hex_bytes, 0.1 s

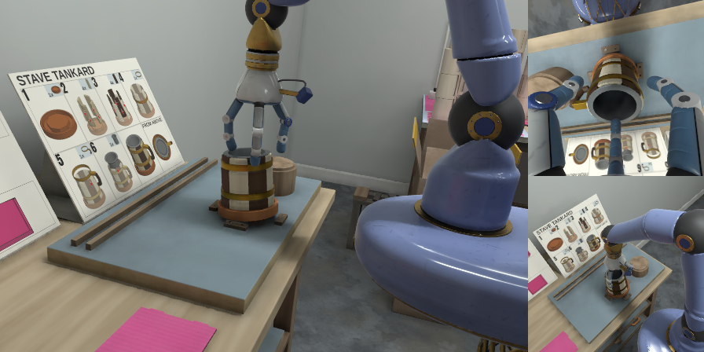R 5 255 874, 0 100 0, -85 0 -53, 95, tips 0 -60 148, 51 29 149, -42 24 149. Base. Camera 1220, 3 33 94, 100 -9 0

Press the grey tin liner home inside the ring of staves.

8217DE7638008008000718007D87FC8008008007B582B7E2800800800
